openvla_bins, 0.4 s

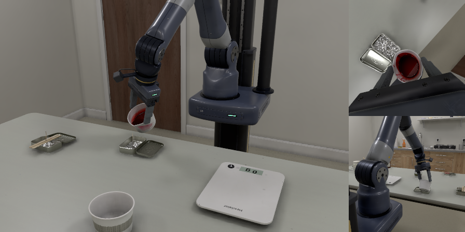R -112 -12 1028, -19 78 59, -58 -58 57, 77. Camera 453, -1 -94 -35

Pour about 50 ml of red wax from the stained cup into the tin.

128 128 128 128 128 128 170
